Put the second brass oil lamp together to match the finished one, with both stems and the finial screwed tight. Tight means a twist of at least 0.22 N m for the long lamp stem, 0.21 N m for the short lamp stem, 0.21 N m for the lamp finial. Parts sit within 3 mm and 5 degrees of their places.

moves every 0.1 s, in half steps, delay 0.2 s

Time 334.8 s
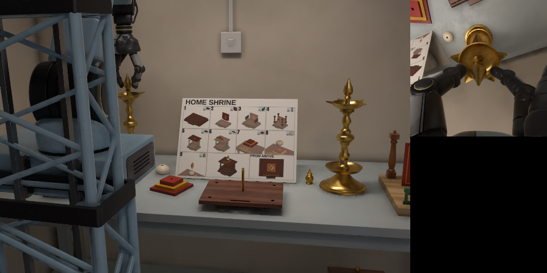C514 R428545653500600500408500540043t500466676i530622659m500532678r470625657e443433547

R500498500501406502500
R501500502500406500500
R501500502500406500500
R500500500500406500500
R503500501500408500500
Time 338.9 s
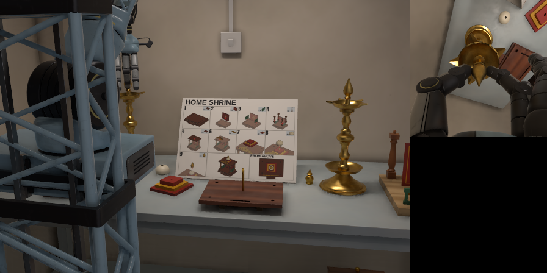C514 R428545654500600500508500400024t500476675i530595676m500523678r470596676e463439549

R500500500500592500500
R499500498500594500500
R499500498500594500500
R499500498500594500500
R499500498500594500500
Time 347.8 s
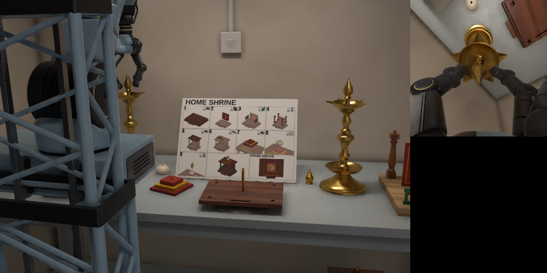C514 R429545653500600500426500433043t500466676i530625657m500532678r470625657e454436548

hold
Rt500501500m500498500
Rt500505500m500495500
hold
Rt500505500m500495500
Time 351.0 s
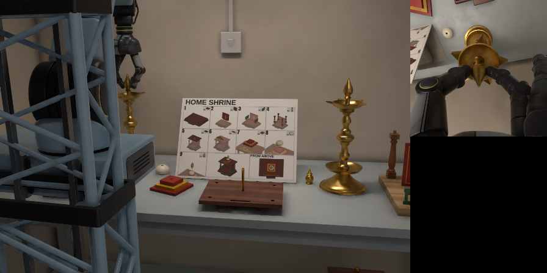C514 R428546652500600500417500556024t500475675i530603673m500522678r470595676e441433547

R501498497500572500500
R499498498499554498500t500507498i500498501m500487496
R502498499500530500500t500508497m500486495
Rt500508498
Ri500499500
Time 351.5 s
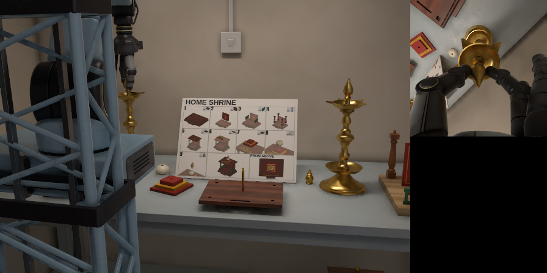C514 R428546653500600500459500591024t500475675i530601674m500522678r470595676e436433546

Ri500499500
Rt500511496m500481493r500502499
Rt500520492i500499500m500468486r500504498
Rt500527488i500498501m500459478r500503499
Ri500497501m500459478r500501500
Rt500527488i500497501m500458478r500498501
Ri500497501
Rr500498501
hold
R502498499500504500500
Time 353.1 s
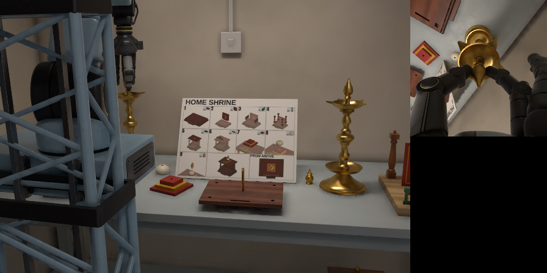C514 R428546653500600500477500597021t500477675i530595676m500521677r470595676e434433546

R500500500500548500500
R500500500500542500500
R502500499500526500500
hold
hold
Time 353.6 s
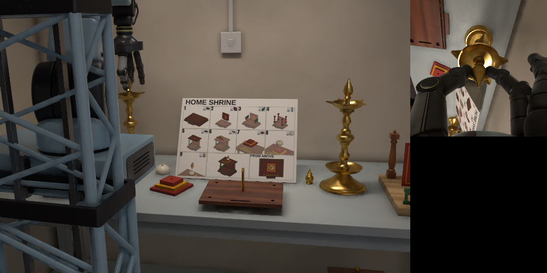C514 R428546653500600500516500599021t500477675i530595676m500521677r470595676e430433546

R500500500499512498500
R500498500499526498500
R502498499500536500500
R502500499500540500500
R500500500500542500500
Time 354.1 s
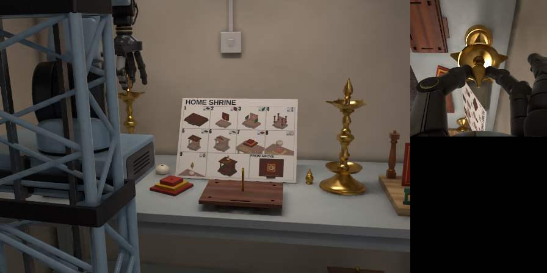C514 R428546653500600500528500596021t500477675i530595676m500521677r470595676e429433546

R500498500500542500500
R500498500500538500500
R500498500500532500500
R500498500500520500500
hold
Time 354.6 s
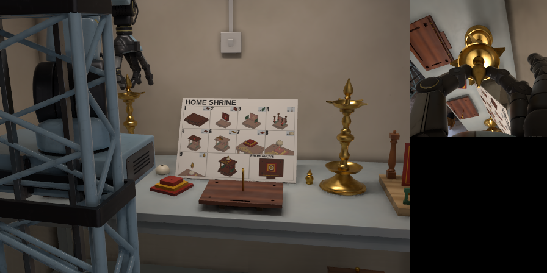C514 R428546653500600500558500581022t500477675i530595676m500521677r470595676e426433546

hold
Rt500520492m500467485r500499500
Rt500507498m500488496r500499500
Rt500499500m500500501r500501500
Rm500501500r500501500
hold
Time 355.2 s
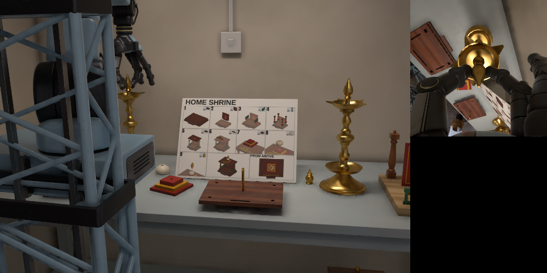C514 R428546653500600500562500578024t500475675i530595676m500522678r470595676e426433546

Rt500500499m500500499
Rt500498499m500502499
Rt500493500i500510495m500507500r500509495
Rt500487500i500519489m500512500r500517491
Rt500487501i500520488m500512500r500522486
Rt500487501i500517488m500511500r500516489
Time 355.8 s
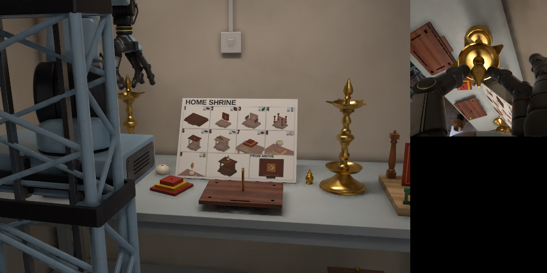C514 R428546653500600500563500577039t500468675i530605671m500530678r470604672e425433546

Ri500511492m500508500r500511491
Ri500507494r500507494
Ri500504497r500505496
Ri500502498
Ri500501499r500501499
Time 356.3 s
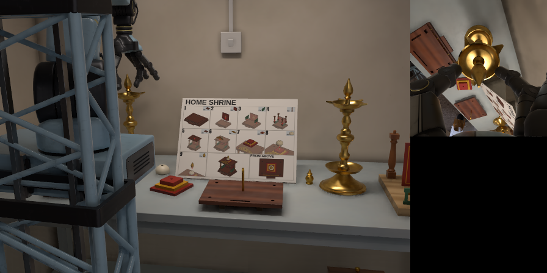C514 R428546653500600500563500577063t500456676i530623658m500542678r470623658e425433546

hold
hold
R502482499t500497500m500504500r500504497
R504460498t500493500m500507500
R505434497t500490500m500510500r500503497
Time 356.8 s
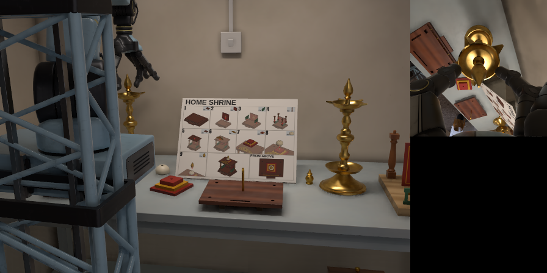C514 R428545653500600500563500577064t500455676i530624657m500543678r470622659e426433546

R503420496t500488500m500511500
R494416492499492498500t500488500m500511500
R485424488499482498500t500488500m500511500
R476446481498472501500t500488500m500511500
R474466475498466501500t500488500m500512500
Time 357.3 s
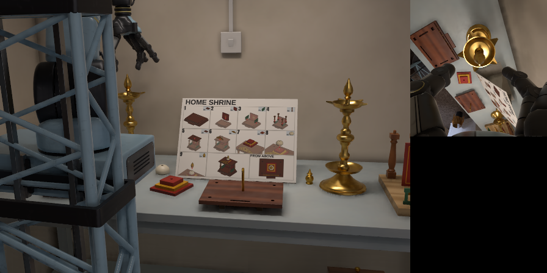C514 R427526651501600500559499581095t500440676i530624657m500559678r470625657e426428539

R470480473500462500500t500488500m500512500
R464482469500462500500t500487500m500511500
R465486466498464501500t500488500m500511500
R466490468498464501500t500489500m500511500
R467494467500464500500t500491500m500511500
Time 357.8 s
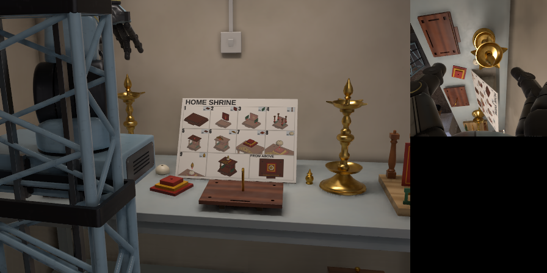C514 R419519644500600500529500596132t500422677i530624657m500577678r470625657e427423532

R466494466500464500500t500489500m500510500
R468496465500464500500
R467496467498464501500t500495499
R467496470498464501500
R466496468500464500500
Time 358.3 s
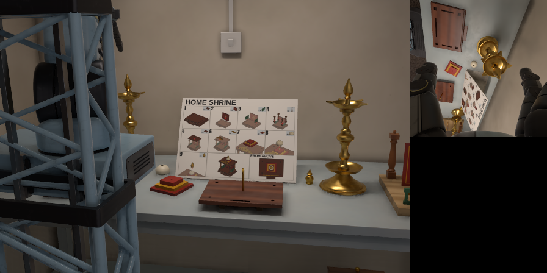C514 R410518635500600500497500600152t500408676i530624657m500591678r470625657e427418525

R466496468500464500500
R464496465500464500500
R465498466499462498500
R465498466500462500500
R467498467498464501500
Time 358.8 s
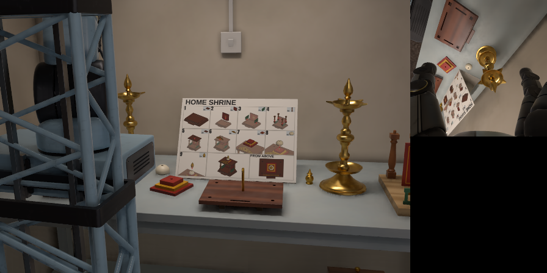C514 R401517627500600500464500593152t500408676i530624657m500591678r470625657e427415519

R471498470498466501500
R472498472500468500500
R473500474500470500500
R479500477500476500500
R485498485498484501500
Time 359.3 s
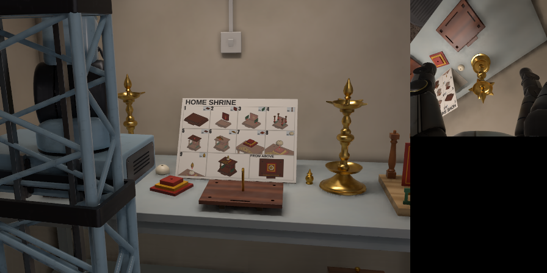C514 R393517619500600500437500578152t500408676i530624657m500591678r470625657e427413514

R491498491498492501500
hold
hold
R502500499500500500500
hold
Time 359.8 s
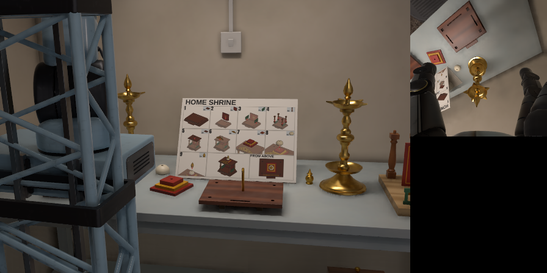C514 R391517617500600500431500572152t500408676i530624657m500591678r470625657e427413513

hold
hold
hold
hold
hold
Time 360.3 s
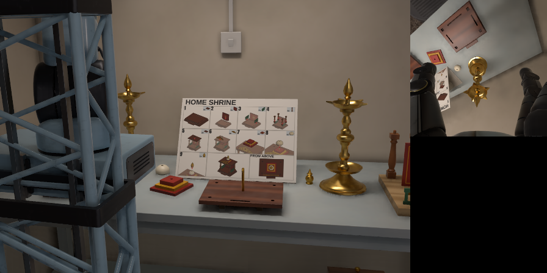C514 R391517617500600500431500572152t500408676i530624657m500591678r470625657e427413513

hold
hold
hold
hold
hold
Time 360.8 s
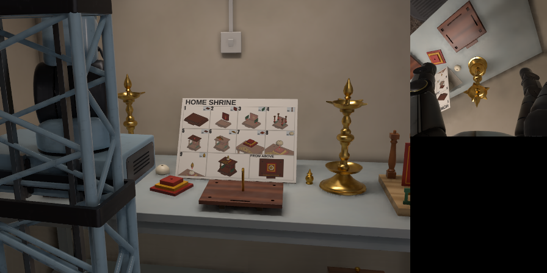C514 R391517617500600500431500572152t500408676i530624657m500591678r470625657e427413513

done
